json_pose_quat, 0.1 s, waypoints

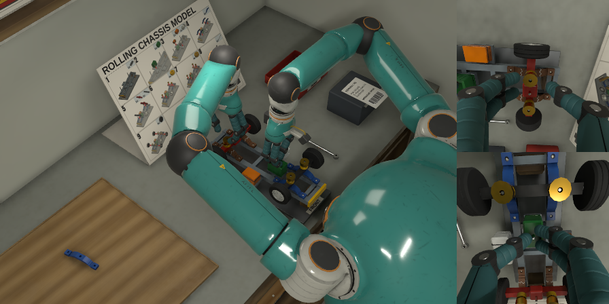R 390 -53 111, 0 1 -100, -8 100 1, 3, tips 0 -10 145, 12 10 147, -12 10 147. L 532 -11 137, 0 0 -100, 100 8 0, 34, tips 0 26 146, 12 -25 147, -12 -26 147. Base. Camera -257 808 1315, 46 -49 -74, -73 -68 -1
{"right": {"position": [0.390, -0.053, 0.111], "rotation": [0.002, -0.041, 0.999, 0.003], "gripper": 0.003, "thumb": [0.000, -0.010, 0.145], "index": [0.012, 0.010, 0.147], "middle": [-0.012, 0.010, 0.147]}, "left": {"position": [0.532, -0.011, 0.137], "rotation": [0.001, -0.678, -0.735, -0.001], "gripper": 0.034, "thumb": [0.000, 0.026, 0.146], "index": [0.012, -0.025, 0.147], "middle": [-0.012, -0.026, 0.147]}, "base": [0.000, 0.000, 0.000]}

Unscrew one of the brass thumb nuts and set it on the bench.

{"right": {"position": [0.391, -0.054, 0.107], "rotation": [-0.001, -0.044, 0.999, 0.000], "gripper": 0.012, "thumb": [0.000, -0.018, 0.147], "middle": [-0.012, 0.011, 0.147]}, "left": {"position": [0.533, -0.011, 0.128], "rotation": [0.001, -0.675, -0.738, -0.001], "gripper": 0.019, "thumb": [0.000, 0.018, 0.146], "index": [0.012, -0.015, 0.147], "middle": [-0.012, -0.018, 0.147]}}
